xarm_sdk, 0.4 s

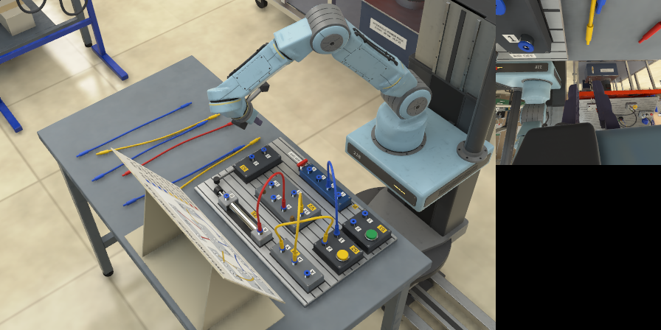R 438 -219 109, -57 -6 -82, 23 -97 -8, 20. Base. Camera 1201 881 1398, -37 -56 -74, -80 60 -5
arm.set_servo_cartesian([437.5, -218.5, 108.5, -174.1, 34.3, 16.4])
arm.set_gripper_position(235)
base.move(0.0, 0.0, 0.0)

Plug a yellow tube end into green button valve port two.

arm.set_servo_cartesian([442.3, -231.7, 83.8, -178.0, 46.4, 7.0])
base.move(0.0, -0.2, 0.0)
